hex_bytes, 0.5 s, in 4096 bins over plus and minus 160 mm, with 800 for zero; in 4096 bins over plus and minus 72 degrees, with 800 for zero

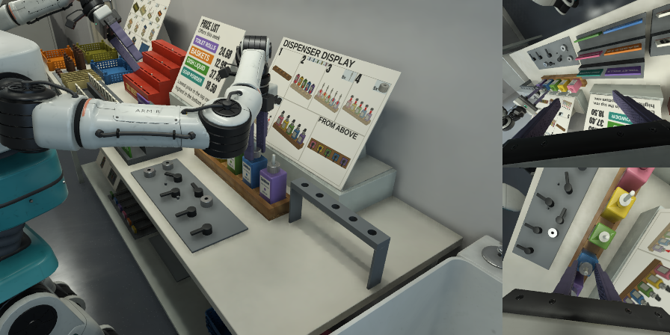R 8 496 916, -1 100 0, 59 0 80, 41. L -356 355 1237, 59 77 -22, -32 48 81, 128. Base. Camera 1445, 0 51 86, 100 0 0

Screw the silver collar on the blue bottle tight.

7FE7F48017F87F5199AE8800800800800800800000800800800
